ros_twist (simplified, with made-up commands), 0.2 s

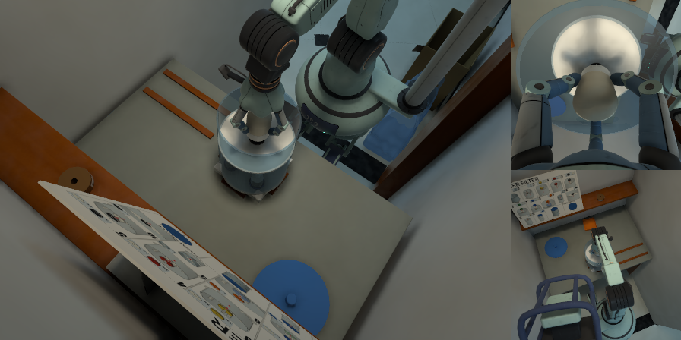R 345 -38 230, 0 0 -100, -91 41 0, 49, tips 0 -32 146, 28 16 146, -28 16 146. Base. Camera 713 192 916, -36 -22 -91, -62 79 6

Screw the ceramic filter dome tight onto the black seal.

twist: {linear: {x: 0.004, y: 0.001, z: -0.019}, angular: {x: 0.00, y: 0.00, z: 0.00}}
gripper: {position: 0.034}
thumb: {thumb_x: 0.000, thumb_y: 0.000, thumb_z: 0.000}
index: {index_x: 0.000, index_y: 0.000, index_z: 0.000}
middle: {middle_x: 0.000, middle_y: 0.000, middle_z: 0.000}
cmd_vel: {linear: {x: 0.000, y: 0.000}, angular: {z: 0.00}}
